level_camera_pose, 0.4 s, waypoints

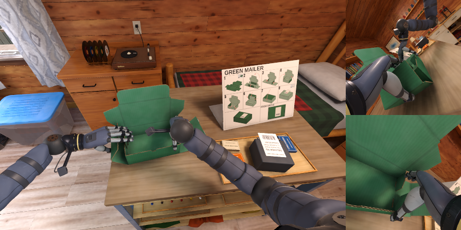R 8 562 421, -1 99 10, -3 -10 99, 96, tips 16 -20 119, 21 112 121, 4 113 122, -12 114 118, -29 111 98. L -212 546 357, 60 76 27, -76 64 -12, 96, tips 15 9 123, 21 -106 124, 4 -106 126, -13 -107 122, -28 -104 102. Base. Head -12 46. Camera 632, 0 72 70, 100 0 0
R502640355499599510497490599096t500500500i500500500m500500500r500500500l500500500 L447636339560576527424564488096t500500500i500500500m500500500r500500500l500500500 B500500500 E500500

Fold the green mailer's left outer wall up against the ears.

R502643355500600505497495600096t501503501i500483505 L452632341564571529428569490096t500497501r500501500
